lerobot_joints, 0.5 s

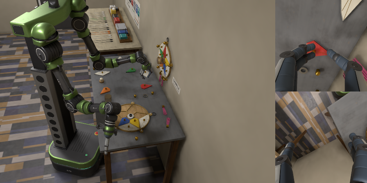R joints 20 18 102 -38 -101 -123, 520 -450 973, 0 0 -100, 0 100 0, 126, tips 0 -75 146, 12 74 147, -12 74 147. L joints 17 12 94 -13 -68 -159, 573 393 885, 0 -1 -100, 80 60 0, 27, tips 0 22 145, 12 -22 146, -12 -21 146. Torso joints 668. Base. Camera 839 -1263 2110, -15 75 -64, 97 23 4
{"right_j1.pos": 19.9, "right_j2.pos": 17.5, "right_j3.pos": 101.6, "right_j4.pos": -38.0, "right_j5.pos": -100.7, "right_j6.pos": -123.2, "right_grip.pos": 100, "right_thumb_x.pos": 0.0, "right_thumb_y.pos": -74.9, "right_thumb_z.pos": 145.6, "right_index_x.pos": 11.5, "right_index_y.pos": 73.7, "right_index_z.pos": 146.7, "right_middle_x.pos": -11.5, "right_middle_y.pos": 73.7, "right_middle_z.pos": 146.7, "left_j1.pos": 16.9, "left_j2.pos": 11.8, "left_j3.pos": 94.3, "left_j4.pos": -13.3, "left_j5.pos": -68.3, "left_j6.pos": -159.1, "left_grip.pos": 21, "left_thumb_x.pos": 0.0, "left_thumb_y.pos": 22.5, "left_thumb_z.pos": 145.4, "left_index_x.pos": 11.5, "left_index_y.pos": -21.8, "left_index_z.pos": 146.3, "left_middle_x.pos": -11.5, "left_middle_y.pos": -20.9, "left_middle_z.pos": 146.2, "t1.pos": 668.2, "forward.pos": 0.0, "left.pos": 0.0, "turn_left.pos": 0.0}

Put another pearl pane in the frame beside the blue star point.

{"right_j1.pos": 19.8, "right_j2.pos": 17.5, "right_j3.pos": 101.6, "right_j4.pos": -38.0, "right_j5.pos": -100.7, "right_j6.pos": -123.2, "right_grip.pos": 100, "right_thumb_x.pos": 0.0, "right_thumb_y.pos": -74.8, "right_thumb_z.pos": 145.6, "right_index_x.pos": 11.5, "right_index_y.pos": 73.6, "right_index_z.pos": 146.8, "right_middle_x.pos": -11.5, "right_middle_y.pos": 73.6, "right_middle_z.pos": 146.8, "left_j1.pos": 30.6, "left_j2.pos": 16.6, "left_j3.pos": 87.3, "left_j4.pos": -11.6, "left_j5.pos": -65.4, "left_j6.pos": -161.7, "left_grip.pos": 21, "left_thumb_x.pos": 0.0, "left_thumb_y.pos": 22.4, "left_thumb_z.pos": 145.2, "left_index_x.pos": 11.5, "left_index_y.pos": -21.5, "left_index_z.pos": 146.3, "left_middle_x.pos": -11.5, "left_middle_y.pos": -20.8, "left_middle_z.pos": 146.3, "t1.pos": 668.2, "forward.pos": 0.1, "left.pos": 0.1, "turn_left.pos": 0.0}
